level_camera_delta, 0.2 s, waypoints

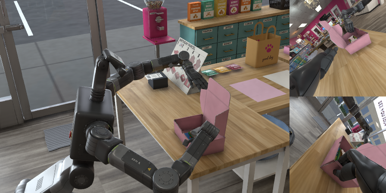R 213 918 1278, 20 95 24, -34 -16 93, 4, tips 15 36 124, 23 54 127, 3 55 125, -12 55 121, -27 57 109. L 248 854 1734, 10 97 -24, -40 26 88, 29, tips 56 -104 75, 27 -143 97, 4 -154 102, -17 -145 97, -40 -123 85. Base. Camera 1738, -2 45 89, 100 5 0

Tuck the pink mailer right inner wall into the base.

R500507499499500501496t505534483i496478489m501493496r501495499l500499499 L520520475500507499499t501500500i500500500m500500500r500500500l500499498 B500500500
